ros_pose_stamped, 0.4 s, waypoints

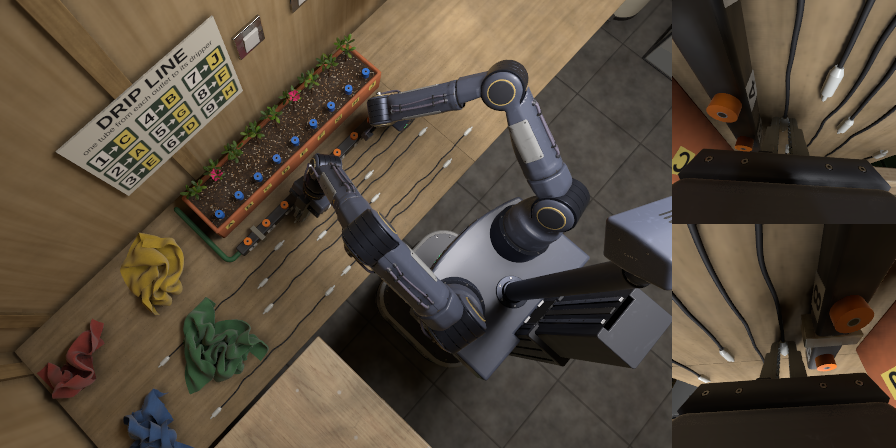R 559 -191 15, 0 -50 -87, 100 0 -1, 11. L 556 246 16, 0 50 -86, -100 0 0, 12. Base. Camera 275 393 1307, 14 -15 -98, -72 -69 0
right_pose: {position: {x: 0.5590, y: -0.1914, z: 0.0154}, orientation: {x: 0.682, y: 0.683, z: -0.185, w: 0.182}}
right_gripper: {position: 0.0112}
left_pose: {position: {x: 0.5560, y: 0.2463, z: 0.0161}, orientation: {x: -0.683, y: 0.682, z: 0.183, w: 0.186}}
left_gripper: {position: 0.0119}
base: {forward: 0.0000, left: 0.0000, turn_left: 0.000}

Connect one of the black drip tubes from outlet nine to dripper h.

right_pose: {position: {x: 0.5579, y: -0.1907, z: 0.0226}, orientation: {x: 0.684, y: 0.683, z: -0.183, w: 0.181}}
right_gripper: {position: 0.0000}
left_pose: {position: {x: 0.5550, y: 0.2444, z: 0.0230}, orientation: {x: -0.683, y: 0.683, z: 0.183, w: 0.180}}
left_gripper: {position: 0.0000}
base: {forward: 0.0001, left: 0.0000, turn_left: -0.001}
